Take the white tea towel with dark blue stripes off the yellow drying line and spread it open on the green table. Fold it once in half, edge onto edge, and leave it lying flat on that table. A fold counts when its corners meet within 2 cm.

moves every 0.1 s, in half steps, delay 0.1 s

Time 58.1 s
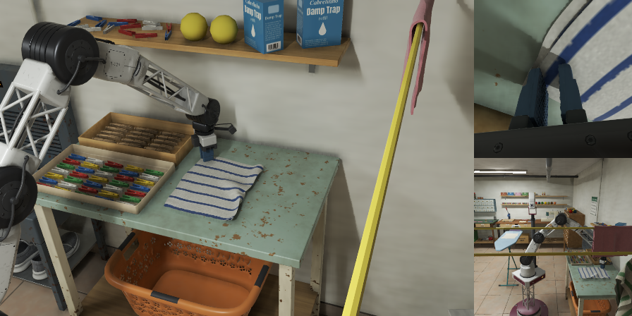C533 R459744627500600500540500408015e393601520

R487500531
R490500524
R495502513
R498504505
R499504503
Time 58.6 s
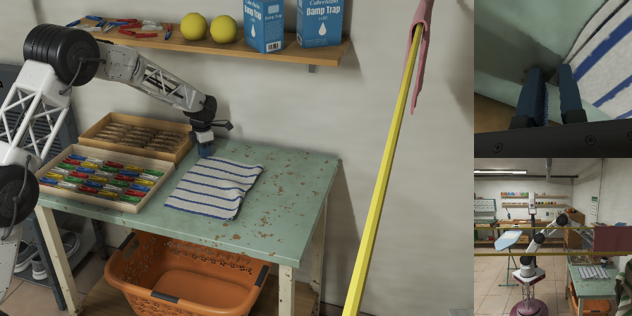C533 R457744632500600500540500408015e392603523

R500504500
R500500500
R500494500
R500486500
R500472500
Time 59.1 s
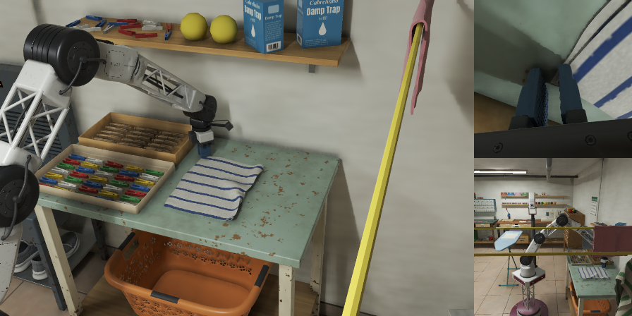C533 R457743632500600500540500408015e392602522

R499462498500500500507
R496454491
R492452482500500500520
R486450473
R484454468500500500511
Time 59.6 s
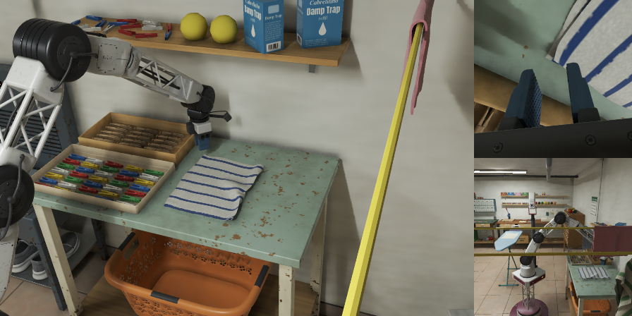C533 R455732628500600500540500409035e388596516

R486464473
R490478482
R496490491
R499496498
hold
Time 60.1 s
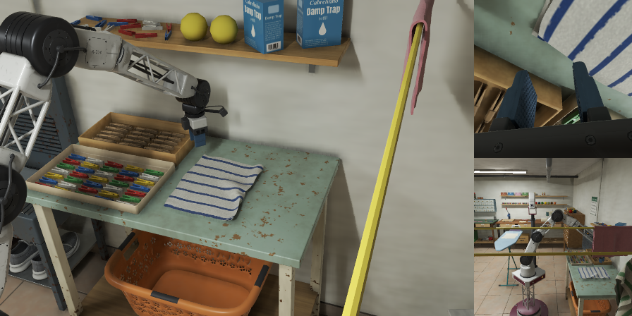C533 R453726624500600500540500409040e385592511

hold
hold
R493494488500500500503
R482486473500500500511
R467474449
R455466430500500500516
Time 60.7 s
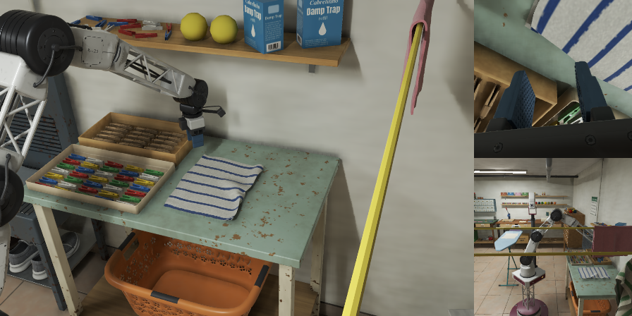C533 R449724619500600500540500408051e382588506

R446458419
R441454417498500501510
R434448417
R429446419500500500511
R425444421
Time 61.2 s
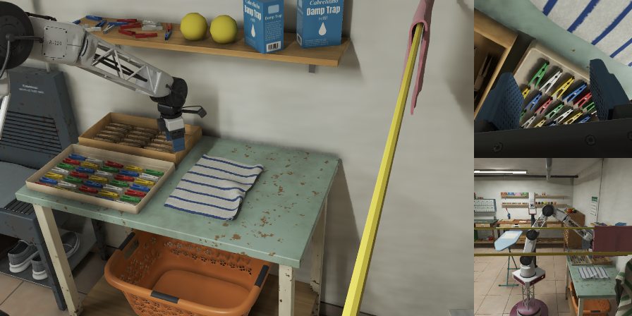C533 R433711597501600500540500408081e368575484

R423444422499498503509
R427444425
R434448430498500501503
R448460448
R466474467
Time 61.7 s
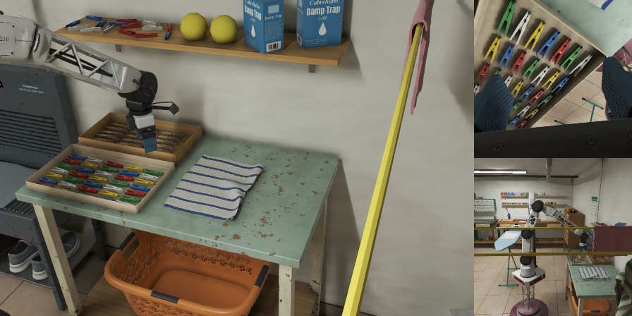C533 R416698579501600500541500409093e353566460

R484488483
hold
hold
hold
hold
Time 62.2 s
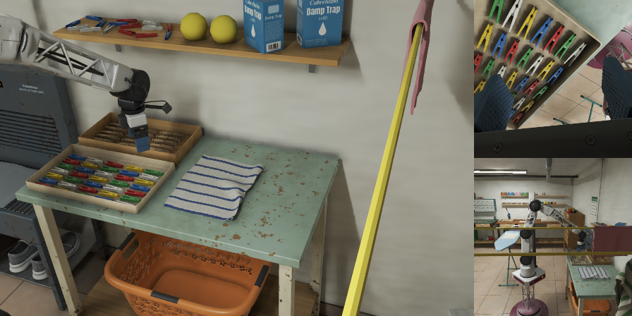C533 R413696577500600500541500409093e351565458

R500500500
hold
hold
hold
hold
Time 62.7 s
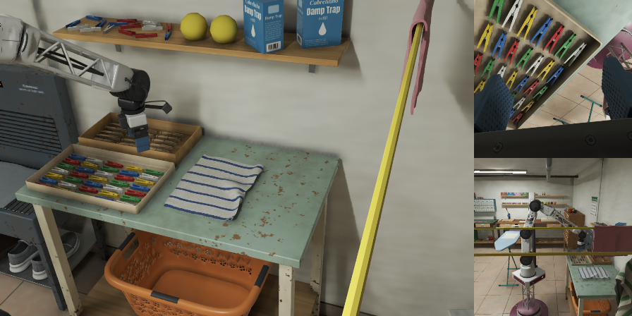C533 R413696577500600500541500409093e351565458

done
